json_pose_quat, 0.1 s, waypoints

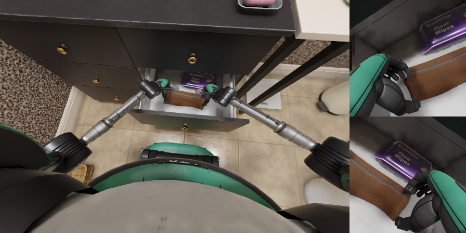R 467 -105 480, -14 19 -97, 99 -1 -15, 58, tips 15 10 125, 21 83 125, 4 83 125, -13 84 122, -28 86 109. L 476 95 482, -13 -19 -97, -99 -1 13, 56, tips 15 -12 125, 21 -83 126, 4 -83 126, -13 -84 122, -28 -85 109. Base. Head 6 60. Camera 165 7 1157, 27 5 -96, 10 -99 -3
{"right": {"position": [0.467, -0.105, 0.480], "rotation": [0.119, -0.709, -0.695, -0.015], "gripper": 0.058, "thumb": [0.015, 0.010, 0.125], "index": [0.021, 0.083, 0.125], "middle": [0.004, 0.083, 0.125], "ring": [-0.013, 0.084, 0.122], "little": [-0.028, 0.086, 0.109]}, "left": {"position": [0.476, 0.095, 0.482], "rotation": [0.112, 0.710, -0.695, 0.021], "gripper": 0.056, "thumb": [0.015, -0.012, 0.125], "index": [0.021, -0.083, 0.126], "middle": [0.004, -0.083, 0.126], "ring": [-0.013, -0.084, 0.122], "little": [-0.028, -0.085, 0.109]}, "base": [0.000, 0.000, 0.000], "head": [0.104, 1.047]}

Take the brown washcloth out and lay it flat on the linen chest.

{"right": {"rotation": [0.120, -0.709, -0.695, -0.014], "thumb": [0.015, 0.010, 0.124], "index": [0.021, 0.084, 0.125], "middle": [0.005, 0.084, 0.125]}, "left": {"rotation": [0.113, 0.710, -0.695, 0.020], "gripper": 0.057, "thumb": [0.015, -0.009, 0.125], "index": [0.021, -0.084, 0.125], "middle": [0.004, -0.083, 0.125], "ring": [-0.013, -0.085, 0.122], "little": [-0.028, -0.087, 0.109]}, "head": [0.105, 1.044]}
